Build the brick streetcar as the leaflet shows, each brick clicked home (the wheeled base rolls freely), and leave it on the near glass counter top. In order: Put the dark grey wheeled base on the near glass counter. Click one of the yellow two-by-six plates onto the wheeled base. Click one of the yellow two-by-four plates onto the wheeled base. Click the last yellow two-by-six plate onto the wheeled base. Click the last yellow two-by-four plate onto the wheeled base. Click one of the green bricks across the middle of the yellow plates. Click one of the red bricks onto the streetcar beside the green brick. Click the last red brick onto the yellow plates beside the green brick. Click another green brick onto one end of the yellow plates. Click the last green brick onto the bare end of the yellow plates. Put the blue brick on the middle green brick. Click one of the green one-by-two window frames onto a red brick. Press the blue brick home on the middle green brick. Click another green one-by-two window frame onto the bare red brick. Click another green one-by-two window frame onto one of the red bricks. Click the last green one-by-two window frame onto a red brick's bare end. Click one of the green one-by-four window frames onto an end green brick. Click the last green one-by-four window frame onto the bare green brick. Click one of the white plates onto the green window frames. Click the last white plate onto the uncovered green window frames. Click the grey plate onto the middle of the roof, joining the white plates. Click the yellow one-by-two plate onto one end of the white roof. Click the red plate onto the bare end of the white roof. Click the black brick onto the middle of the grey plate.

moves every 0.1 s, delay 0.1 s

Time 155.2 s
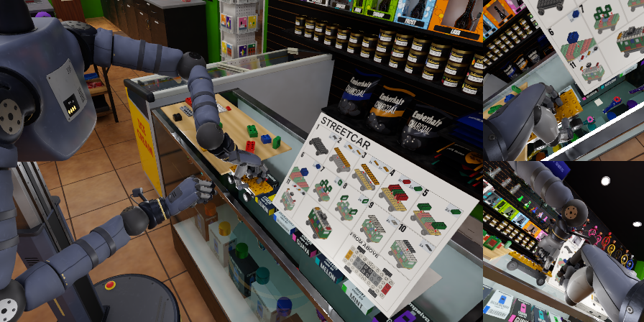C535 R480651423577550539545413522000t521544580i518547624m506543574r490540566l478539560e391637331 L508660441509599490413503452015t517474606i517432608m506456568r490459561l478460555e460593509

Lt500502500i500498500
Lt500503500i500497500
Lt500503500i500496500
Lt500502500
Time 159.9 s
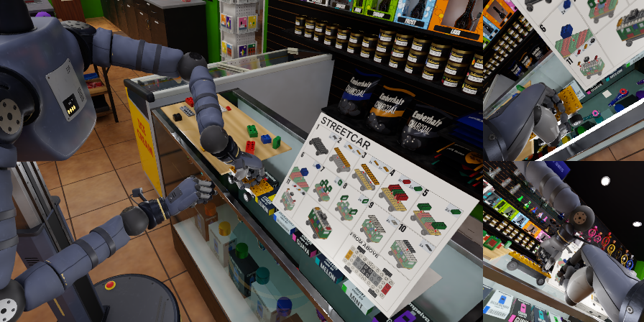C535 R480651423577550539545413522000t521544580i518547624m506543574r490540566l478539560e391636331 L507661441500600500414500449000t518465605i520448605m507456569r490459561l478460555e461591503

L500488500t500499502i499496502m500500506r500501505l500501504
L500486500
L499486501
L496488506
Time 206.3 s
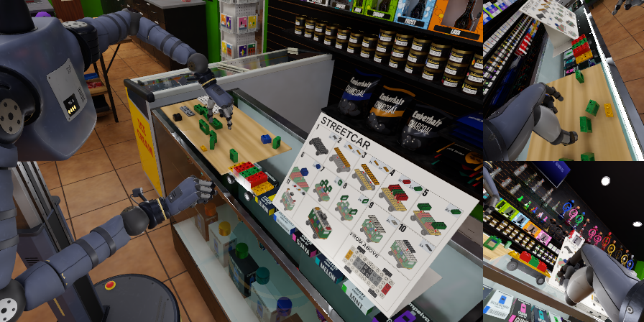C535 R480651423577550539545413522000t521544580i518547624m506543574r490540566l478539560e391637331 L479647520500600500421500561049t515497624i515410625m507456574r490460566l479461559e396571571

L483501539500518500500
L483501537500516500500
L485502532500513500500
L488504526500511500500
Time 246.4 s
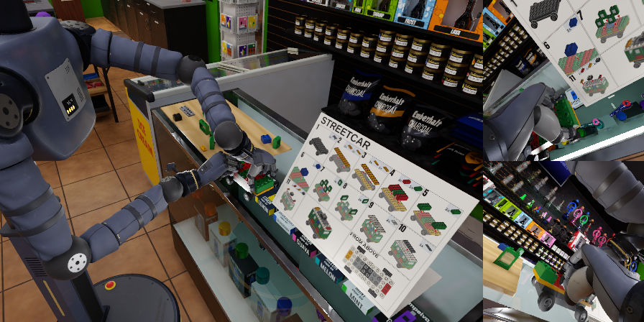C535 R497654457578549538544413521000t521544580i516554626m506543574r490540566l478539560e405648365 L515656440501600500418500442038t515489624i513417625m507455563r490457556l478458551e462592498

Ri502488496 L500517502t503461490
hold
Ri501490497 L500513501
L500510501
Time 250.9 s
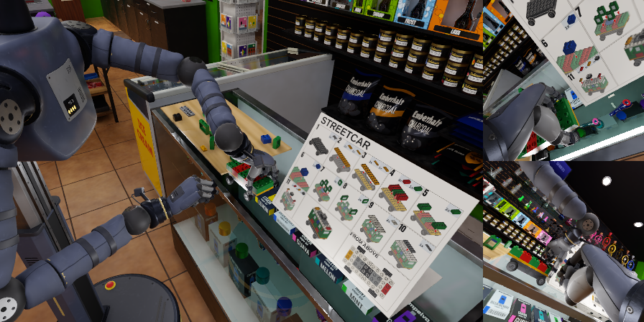C535 R481651424577550539545414523000t521544580i518547624m506543574r490540566l478539560e390638333 L515657440500600500418500442052t515499624i514409625m507455569r490458560l478460555e462592498

L500498500m500501503r500501503l501501504
L500496500r500500502
L500492500m500500501
L500488500
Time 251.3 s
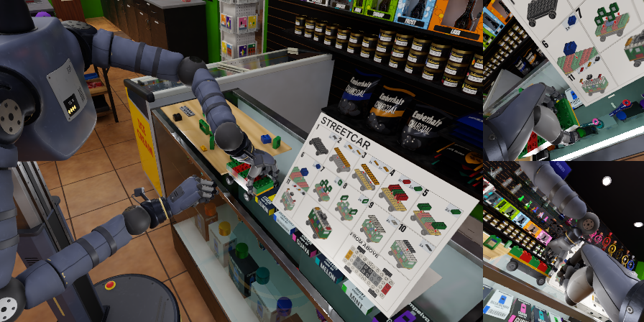C535 R481652424577550539545414523000t521544580i518547624m506543574r490540566l478539560e390638333 L515657440500600500419500442049t515497624i515409625m506456573r490460565l479461559e462592498

L500481500e503488503
L500478502e503486505
L501481511500501500500e501488514
L502487522500502500500
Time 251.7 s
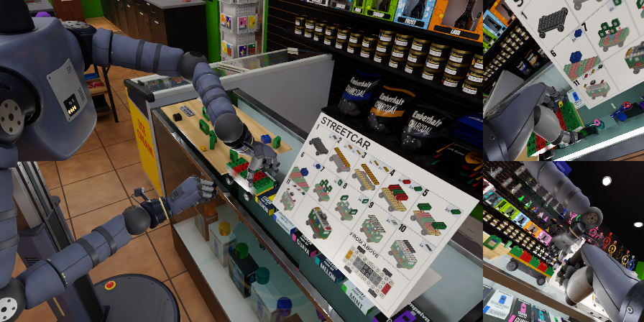C535 R481651424577550539545414523000t521544580i518547624m506543574r490540566l478539560e390638333 L515649440500600500418500442049t515497624i515409625m506456574r490459566l479461559e463588499

L503493534500503500500
L504498542500504500500
L505501548500506501500e488495543
L505502551500507501500e485492545
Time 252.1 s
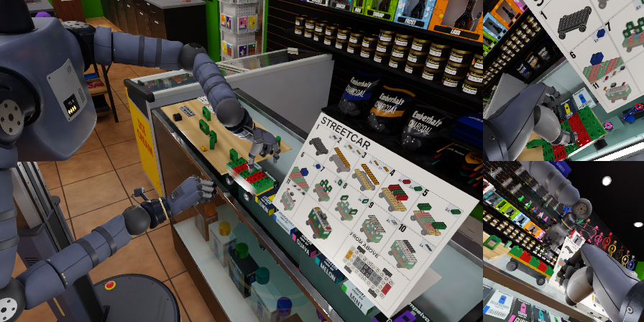C535 R481652424577550539545414523000t521544580i518547624m506543574r490540566l478539560e390638333 L517646453501600500416500446049t515497624i515409625m506456574r490459566l479461559e461586512

L505502552500507500500e482493544
L505501552500507500500e478494544
L505501553500507500500e477494540
L505502553500507500500e476494537
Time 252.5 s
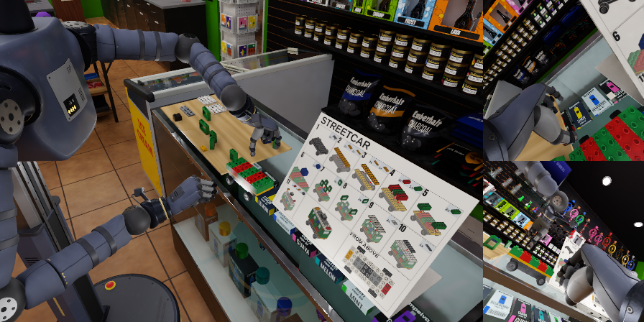C535 R481651424577550539545414523000t521544580i518547624m506543574r490540566l478539560e390638333 L519647475500600500411500455049t515497624i515409625m506456574r490459566l479461559e453583531

L505502553500507500500e475495534
L505502551500507500500e475496530
L505502548500506500500e477496525
L504502544500505499500e479496521
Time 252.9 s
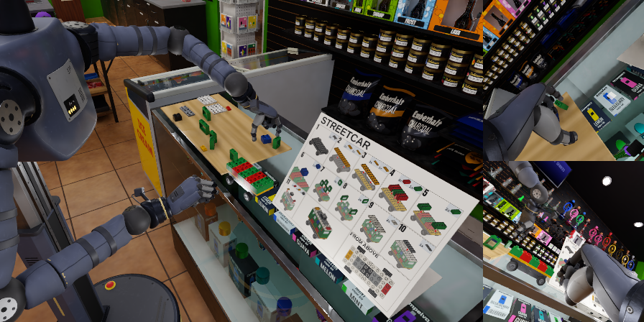C535 R481651424577550539545414523000t521544580i518547624m506543574r490540566l478539560e390638333 L521647497500600500407500464049t515497624i515409625m506456574r490459566l479461559e443580545

L504502538500504499500
L503503531500503500500
L503505522
L502505515500501500500
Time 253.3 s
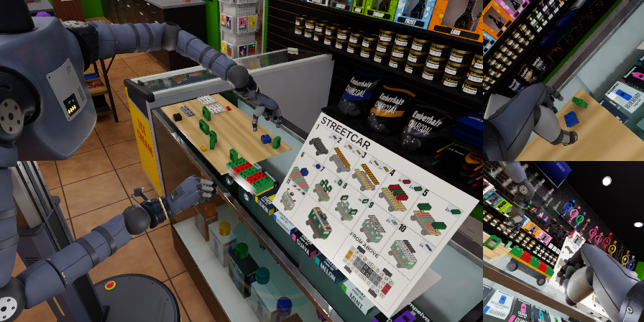C535 R481651424577550539545414523000t521544580i518547624m506543574r490540566l478539560e390638333 L523649514500600500404500471049t515497624i515409625m506456574r490459566l479461559e436579552

L501504507
L500501502
hold
hold
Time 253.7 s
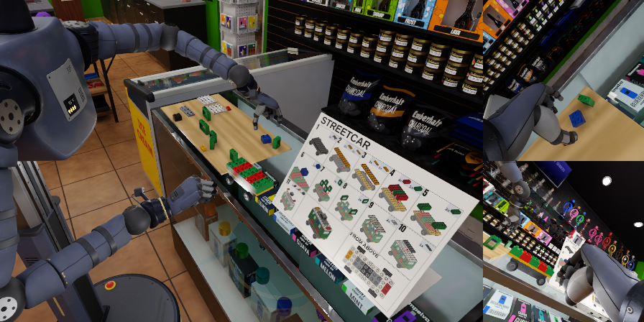C535 R481652424577550539545414523000t521544580i518547624m506543574r490540566l478539560e390638333 L524650518500600500404500471049t515497624i515409625m506456574r490459566l479461559e434580554

L500509500t500494500i500507500
L499518500t500487500i500514500
L499524500t500488500i500513500
L500524500t500490500i500506500
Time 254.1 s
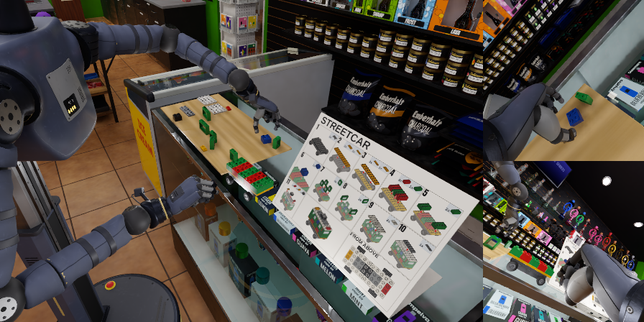C535 R481651424577550539545414523000t521544580i518547624m506543574r490540566l478539560e390638333 L523655518500600500404500471035t515488624i515419625m506456574r490459566l479461559e434581553

L499521500t500498500i500504500e503507496
L499515500t500498500e503504497
L500507499t500502500i500500501
Lt501491499i501509499m500500499r500500499
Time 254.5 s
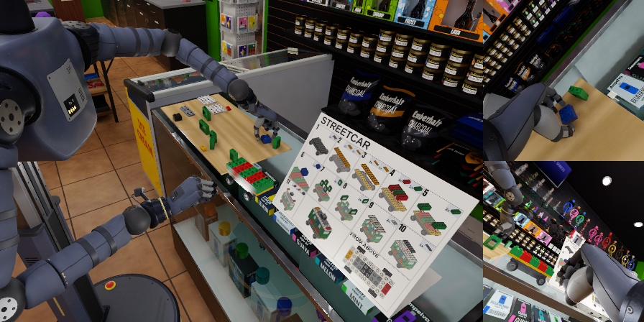C535 R481652424577550539545414523000t521544580i518547624m506543574r490540566l478539560e390638333 L523663518500600500404500471027t515483624i515425625m507456574r490459566l479461559e436585551

Lt500498500i500501500m500500501r500500501
Lt501491499i501509498m500500499r500500499
Lt500498500i500503500m500500501r500500501
Lt500497500
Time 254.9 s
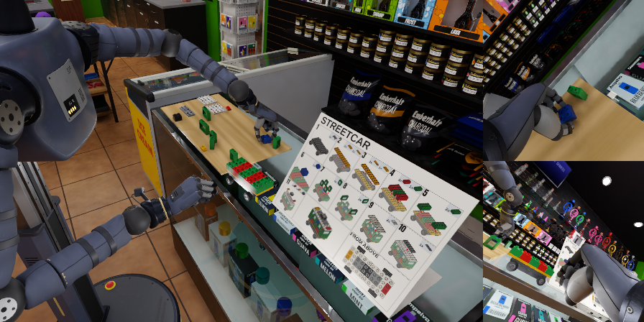C535 R481652424577550539545414523000t521544580i518547624m506543574r490540566l478539560e390638333 L523663518500600500404500471018t516477624i516431624m507456573r490459566l479461559e436585551

Lt500496500i500503500
Lt501479494i502519494m500500498r500500497l500500498
Lt503465486i505533485m500500497
Lt504462483i506537482m500500497r500500497l501500497
Lt505461483i507538481m500500497r500500497
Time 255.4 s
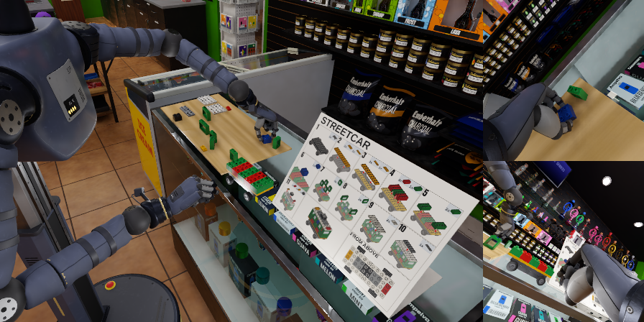C535 R481652424577550539545414523000t521544580i518547624m506543574r490540566l478539560e390638333 L523663518500600500404500471014t515473623i516433624m507456572r490460564l478461558e436585551

Lt505462483m500500497l501499498
Lm500500497r500500497l501499498
Lt505466485i506534485m500500497r500500497l500500498
Lt504469488i506531488m500500497l500500498
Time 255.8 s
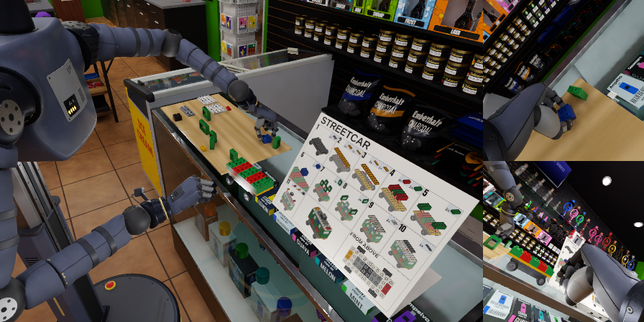C535 R481652424577550539545414523000t521544580i518547624m506543574r490540566l478539560e390638333 L523663518500600500404500471013t515473624i515433624m507456568r490460561l479460555e436585551

L500497500t503472490i505528490m500500497r500499497l500500498
L500493500t502475492i504526491m500500497l500499498
L500487500t502479493i503523492
L499481500t503480494i501521493m500499498r500499499l500499499
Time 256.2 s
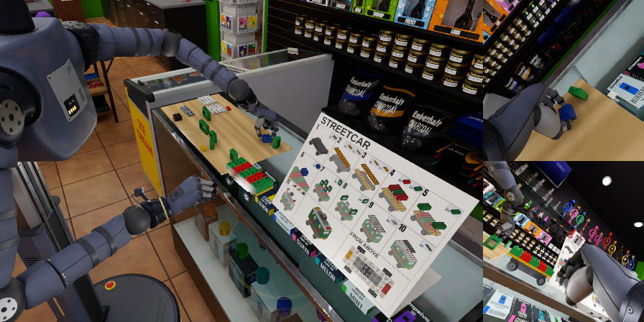C535 R481652424577550539545414523000t521544580i518547624m506543574r490540566l478539560e390638333 L523662518500600500404500471013t515473624i517433625m507456565r490459558l479460552e436584552

L499476500t502482495i503518495l500499499
L500475500r499499499
L500484500t502479494i504521493r499499499
Lt502477493i504522492
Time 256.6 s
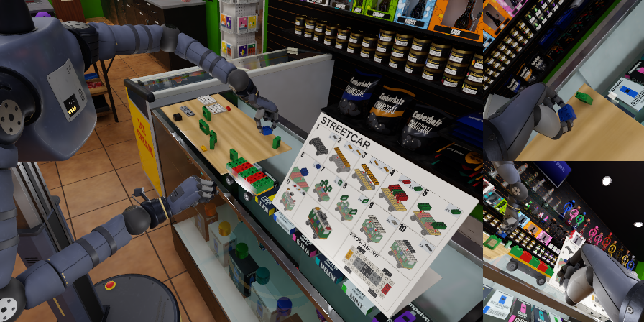C535 R481651424577550539545414523000t521544580i518547624m506543574r490540566l478539560e390638333 L523653518500600500404500471015t515474624i515433625m507455563r490458557l478459551e434581553

Lt502475492i503524491
Lt503473491i503526490
Lt503472490i505527490
Li505526490
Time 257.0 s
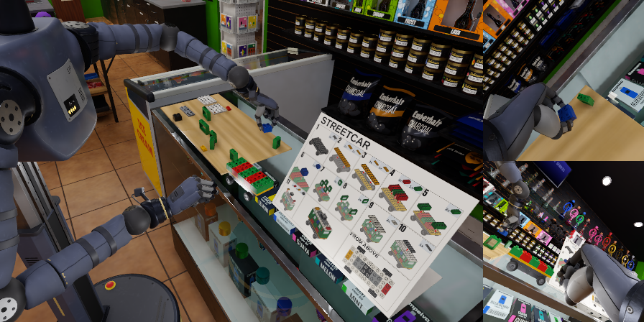C535 R481652424577550539545414523000t521544580i518547624m506543574r490540566l478539560e390638333 L523651518500600500404500471014t516474624i515434625m507455563r490457556l478458551e434580554

L499495496500499500500t502477493i501521492
L497487488500498500500t504482495i496518494
L494484477500497500500t505484496i499516495e506494496
L491488465500495500500t504485496i502514496e513495490
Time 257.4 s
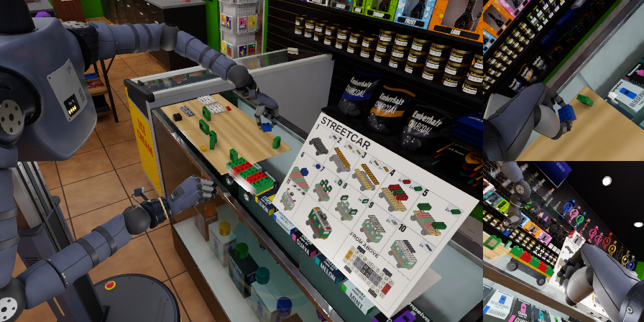C535 R481652424577550539545414523000t521544580i518547624m506543574r490540566l478539560e390638333 L523649516500600500405500470015t515474624i515433625m507455563r490457556l478458551e434580553

L489492456500494500500t501487497i502512497
L487496450501493500500i502511497
L487497448500492500500t500488497
L486498447500492501500i502510497e525505471
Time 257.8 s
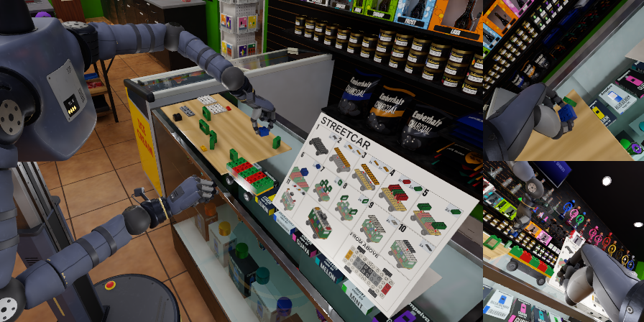C535 R481651424577550539545414523000t521544580i518547624m506543574r490540566l478539560e390638333 L518645499500600500408501462015t517475624i515433625m507455563r490457556l478458551e441579548

L486498447500492501500t500489497e526503467
L486497447500492500500e526504463
L487498449500492500500t500490498i501510498e523507462
L488499452500493500500e520507462
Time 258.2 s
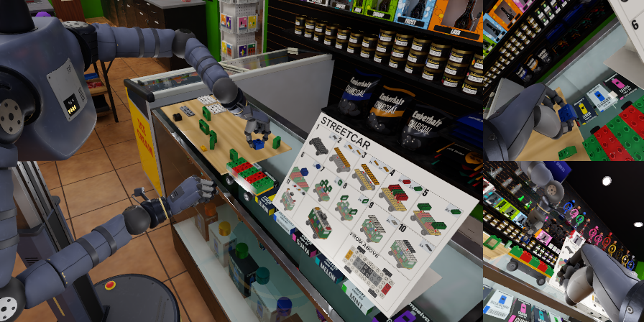C535 R481652424577550539545414523000t521544580i518547624m506543574r490540566l478539560e390638333 L512644476500600500413500451015t516474624i516433625m507455563r490457556l478458551e452582534

L489501458500494501500e517506463
L490504464500496501500
L493507473500497500500
L495511483500498500500
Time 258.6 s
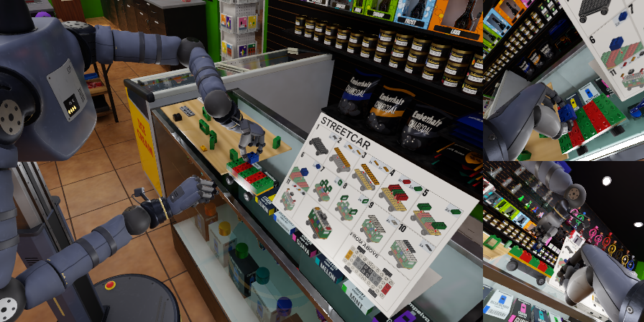C535 R481652424577550539545414523000t521544580i518547624m506543574r490540566l478539560e390638333 L507644458500600500418500443015t516474624i515433625m507455563r490457556l478458551e459585519

L498510492
L499505498
hold
hold
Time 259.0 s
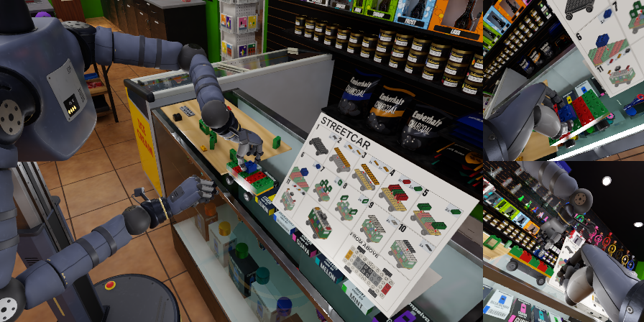C535 R481652424577550539545414523000t521544580i518547624m506543574r490540566l478539560e390638333 L506648453500600500419500442015t516474624i515433625m507455563r490457556l478458551e460587514

L500500500
L500501500
L499503501
L499503501499500500500
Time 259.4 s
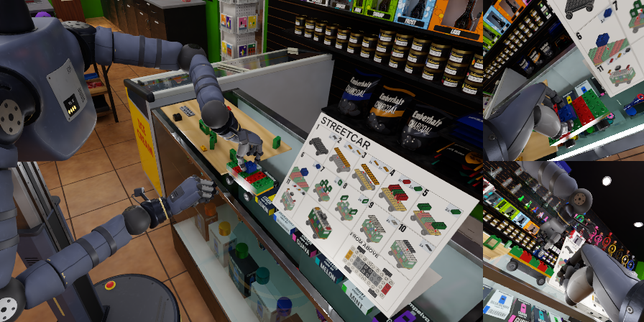C535 R481652424577550539545414523000t521544580i518547624m506543574r490540566l478539560e390638333 L506648453500600500419500442015t516474624i515433625m507455563r490457556l478458551e460588514

L499503501
L500502500
L500502500
L500502500
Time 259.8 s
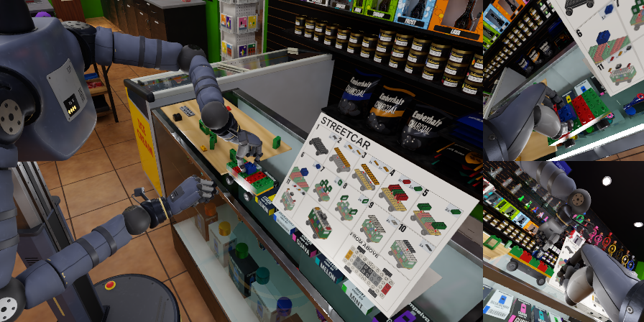C535 R481652424577550539545414523000t521544580i518547624m506543574r490540566l478539560e390638333 L506649453500600499419499442015t516474624i515433625m507455563r490457556l478458551e459588515

L500503500
hold
hold
hold
